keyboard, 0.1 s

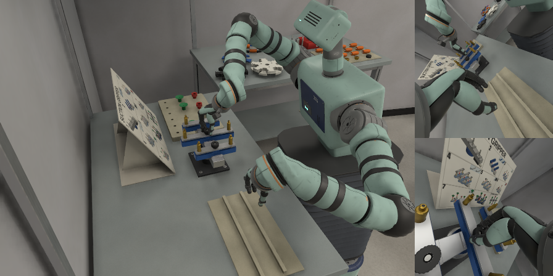R -20 624 918, 0 100 0, -75 0 66, 21, tips 19 21 107, 20 54 108, 3 53 109. L 110 611 585, -1 100 0, 31 0 -95, 36, tips 13 -15 104, 18 -64 105, 3 -63 105. Base. Camera 750, -2 58 81, 100 3 0

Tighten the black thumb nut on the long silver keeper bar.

R> z5 thumb 0 -1 -1 index 0 3 -1 middle 0 2 -1
